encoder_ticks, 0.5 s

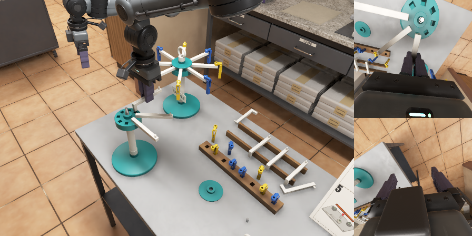R joints 29 -2 -3 75 -2 -98 6, 608 -210 1024, 9 0 -100, 0 -100 0, 94. L joints 87 29 -110 98 -69 -5 0, 460 142 1043, 0 0 -100, 36 -93 0, 11. Torso joints 696. Base. Camera 643 820 1594, -28 -68 -68, -92 39 0
2376,2030,2011,2898,2025,931,2111,94,3041,2373,795,3161,1261,1989,2046,11,696,0,0,2048

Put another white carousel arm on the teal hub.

2376,2030,2011,2898,2025,931,2111,94,3032,2370,792,3152,1268,1984,2040,0,696,0,0,2048
